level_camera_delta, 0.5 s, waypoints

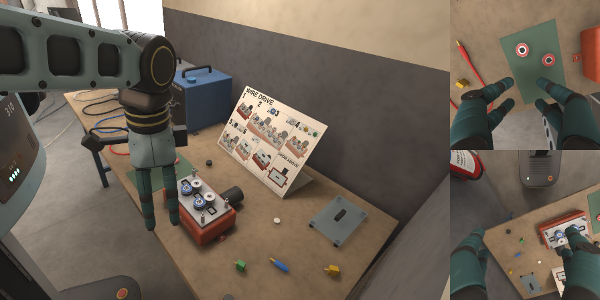R -99 305 293, 0 100 0, -30 0 96, 112, tips 19 -66 131, 19 66 131, -19 66 131, -19 -66 131. L -226 485 745, 0 100 0, 37 0 -93, 32, tips 19 24 131, 19 -24 131, -19 -24 131, -19 24 131. Base. Camera 1456, 3 58 81, 100 -6 0

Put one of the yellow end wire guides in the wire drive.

R500500500 L416507599500424500501t500500500i500499500m500500500r500501500
